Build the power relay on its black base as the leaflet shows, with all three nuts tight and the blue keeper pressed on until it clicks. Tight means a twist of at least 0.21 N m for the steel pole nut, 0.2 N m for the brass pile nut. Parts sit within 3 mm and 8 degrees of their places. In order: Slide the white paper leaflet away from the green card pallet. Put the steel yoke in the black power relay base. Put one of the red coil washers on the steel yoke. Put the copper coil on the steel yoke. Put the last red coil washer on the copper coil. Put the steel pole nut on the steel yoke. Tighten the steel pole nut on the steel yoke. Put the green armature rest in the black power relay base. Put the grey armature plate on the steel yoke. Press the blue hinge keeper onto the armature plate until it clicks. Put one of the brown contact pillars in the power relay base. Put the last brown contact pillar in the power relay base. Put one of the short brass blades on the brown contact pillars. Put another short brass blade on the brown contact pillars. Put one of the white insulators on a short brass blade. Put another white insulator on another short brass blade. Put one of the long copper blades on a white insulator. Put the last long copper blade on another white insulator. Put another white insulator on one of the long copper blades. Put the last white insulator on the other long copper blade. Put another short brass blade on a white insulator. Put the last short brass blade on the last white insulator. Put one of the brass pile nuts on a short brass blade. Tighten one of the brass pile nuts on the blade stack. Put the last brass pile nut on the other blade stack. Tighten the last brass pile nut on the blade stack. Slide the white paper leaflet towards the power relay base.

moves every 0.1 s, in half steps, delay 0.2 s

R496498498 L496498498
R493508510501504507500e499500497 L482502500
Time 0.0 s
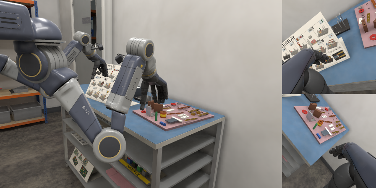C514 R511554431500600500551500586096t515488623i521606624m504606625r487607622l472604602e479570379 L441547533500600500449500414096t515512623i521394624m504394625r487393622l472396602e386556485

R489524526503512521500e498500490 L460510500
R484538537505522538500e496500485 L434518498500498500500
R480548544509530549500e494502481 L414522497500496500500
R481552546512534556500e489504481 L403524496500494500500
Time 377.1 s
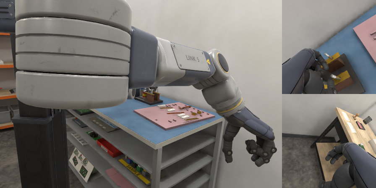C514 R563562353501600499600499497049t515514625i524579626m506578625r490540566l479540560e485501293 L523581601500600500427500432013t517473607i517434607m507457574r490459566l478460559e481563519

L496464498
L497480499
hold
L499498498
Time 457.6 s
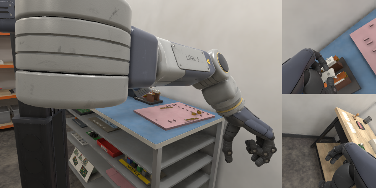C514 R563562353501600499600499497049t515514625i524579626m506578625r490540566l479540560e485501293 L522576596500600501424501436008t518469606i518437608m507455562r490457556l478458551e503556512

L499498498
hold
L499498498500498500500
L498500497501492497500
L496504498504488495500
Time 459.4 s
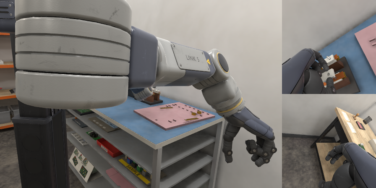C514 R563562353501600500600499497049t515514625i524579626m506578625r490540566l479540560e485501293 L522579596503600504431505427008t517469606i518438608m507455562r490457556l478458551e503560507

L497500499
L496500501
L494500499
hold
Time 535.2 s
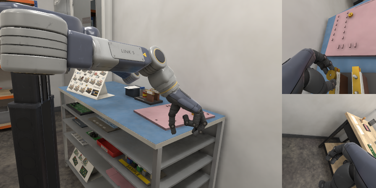C514 R536562388501600499600499497049t515514625i524579626m506578625r490540566l479540560e458501328 L534578605502600500405502532019t515469624i524435626m506435625r490459557l478458551e485546548

L499498498500400500500t500504500i500497500m500496500
L499500496500390500500t500507500i500495500m500494500r500501502l501500501e518554406
L498498494501386502500i500496500m500496500l500500503
L499498496501386502500r499499505l500501503
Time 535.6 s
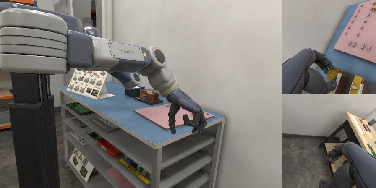C514 R535562388501600499600499497049t515514625i524579626m506578625r490540566l479540560e458501329 L534578605502600500403502477026t515472624i524432626m506432625r491460557l478459551e488557532

L501498497500390500500m501499500r499500504l500501506
L502500499500392500500r500501504
L500500500501398502500r500501503
L500496500501436502500
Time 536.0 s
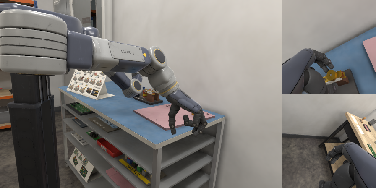C514 R536562388501600500600499497049t515514625i524579626m506578625r490540566l479540560e458501329 L534578604501600500454501411034t515477624i524428626m506429625r490460562l478461556e490560518

L500498500501478502500r500500502l501500501
hold
L497500499501500502500
Lr500499501l500500501
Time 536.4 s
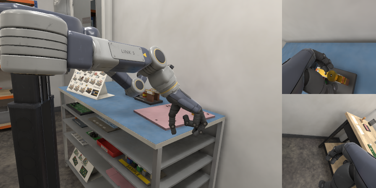C514 R536562388501600500600499497049t515514625i524579626m506578625r490540566l479540560e458501329 L534577604501600502492502400034t515477624i524428626m507428625r490461565l479461559e493558517

L500498500t500497500i500504500m500503500
L500498500500504500500t500495500i500506500m500505500
L498498501500508500500i500506500m500505500
L497498499498516501500t500496500i500506500m500505500
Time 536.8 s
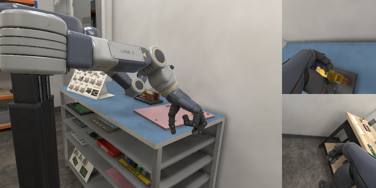C514 R536562388501600500600499497049t515514625i524579626m506578625r490540566l479540560e458501329 L534577604500600502491502400029t515475624i524431626m507431625r490460566l479461560e492559517

L497498499500528500500t500496500m500505500
L497500499499556498500t500501500i499502500m500501500
L497500499497586499500t501489497i498508498m499505498r500500499l500500499
L494500499500604500500t502479493i498513496m499509496r500500497l500500497
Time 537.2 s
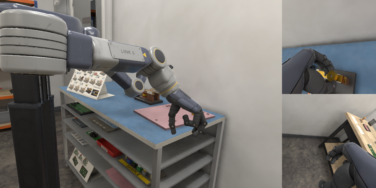C514 R536562388501600500600499497049t515514625i524579626m506578625r490540566l479540560e458501329 L534577604500600501466501406021t515472624i524435626m506436626r490460566l479461560e491560518

L494500499500610500500t503473490i498515494m499513494l501500497
L496500501499610498500t502474490i498516494m500513494r500500497e493470572
L497498502499610498500i497516494m500514494r500500497l501499498
L497498502499610498500t501476491m500513495l500500498
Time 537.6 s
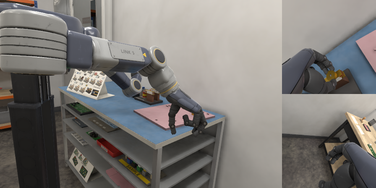C514 R536562388501600500600499497049t515514625i524579626m506578625r490540566l479540560e458501329 L534578604500600501413501451017t516469623i524437625m505436625r490460563l479461557e488558530

L497498502499606498500t501478492i498514496m500512496r500500497l500500498
L496498501499574498500t500480493i498512496m500510496r500500497l500500498
L496498501500530500500t500482494i498511497m500509497l500499498
L494498499500506500500t499485495i498510497m500508497r500499497l500499498
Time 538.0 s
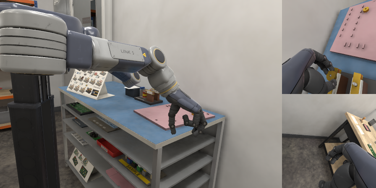C514 R535562388501600500600499497049t515514625i524579626m506578625r490540566l479540560e458501328 L534577605501600500404501528018t516469624i524437626m506436625r491460560l479460555e485546548

Lt499488497i499508498m500507498l500499498
Lt499490498i499507498m500506498
L496498501500496500500t500496499i499503499m500503499r500500501
L496500501498488501500t501500500i499500500m500500499r500501501l500500501
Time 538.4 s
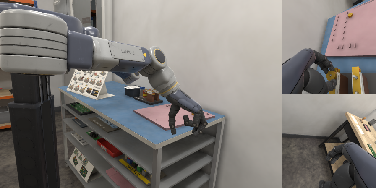C514 R536562388500600500600500497049t515514625i524579626m506578625r490540566l479540560e458501328 L534577605502600500406502534018t515469624i524437626m507435626r491459557l479459552e485546549

L497500499498456501500t501502500i499498500m500499500
L499500498501416502500t501503500i500497500m500498500e520552426
L498500497501394502500t500504500i500497500m500497500
L498498497500386500500t500506500i500494499m500495500r500500502l500500502
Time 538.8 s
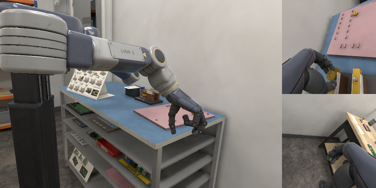C514 R535562388501600499600499497049t515514625i524579626m506578625r490540566l479540560e458501329 L534578605502600500400502500023t516471624i524433626m507433626r491460558l478459553e487552540

L499498496500386500500l500500503
L501498497500388500500t500503500i500497499r499499505l501502505e516518427
L502498499501390502500r500500504
L502498499501394502500t499501500r500501503
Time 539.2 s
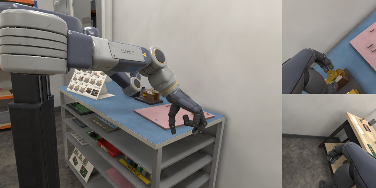C514 R536562388501600500600499497049t515514625i524579626m506578625r490540566l479540560e458501329 L533578604501600501427501431033t516477624i524428625m507429626r491460560l478459555e489561522

L503496501501412502500r500500502l500500502
L501496502501452502500r500500502
L500498500l500500501
Lr500500502
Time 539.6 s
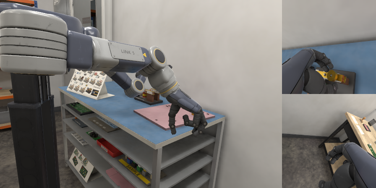C514 R536562388501600500600499497049t515514625i524579626m506578625r490540566l479540560e458501329 L534577604501600501490502401034t515477624i524428625m507429626r490460564l479461559e493558517

hold
L499500498500502500500t500496500i500504500m500506499
L499500498500506500500
L499502498500512500500t500496500
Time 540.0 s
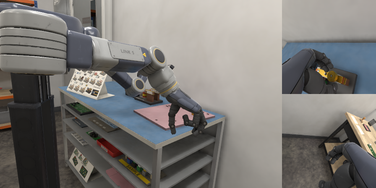C514 R535562388501600500600499497049t515514625i524579626m506578625r490540566l479540560e458501329 L534577604500600502492502400034t515478624i524428625m507429626r490460566l479461559e493558517

L497500499500518500500t500496500i500504500m500504500
L496498501500536500500i500504500m500499500
L497500499498570501500t500497500i500504500m500499500
L497500499498596501500t500495499i499501500m500503499
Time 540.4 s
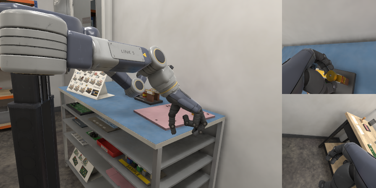C514 R536562388501600500600499497049t515514625i524579626m506578625r490540566l479540560e458501329 L534577604500600502474502403023t515472624i524434625m507434625r490460566l479461559e491560517

L496498501499606498500t502480493i498509497m499512496r500500498l500500498
L495498503499610498500t504466485i497517494m499519493r500500497
L497498502499612498500t504464482i497521492m499519491l501500497
L498498501499610498500i497521492m499518492r500500497e492452585
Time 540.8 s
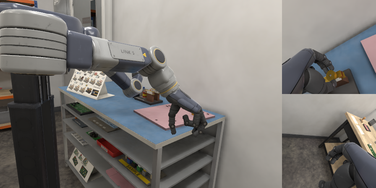C514 R536562388501600500600499497049t515514625i524579626m506578625r490540566l479540560e458501329 L534578604500600501420500440018t516469623i524435625m506436625r490460565l479461558e488559528

L498498501499608498500t502466484m499517492r500500497l501499497
L498498501499596498500t501470487i498518494m500515494
L497496499499556498500t500473489i498515495m501512495r500500497l500500498
L497496499499518498500t499478491i498512496m501510496r500500497l500500498
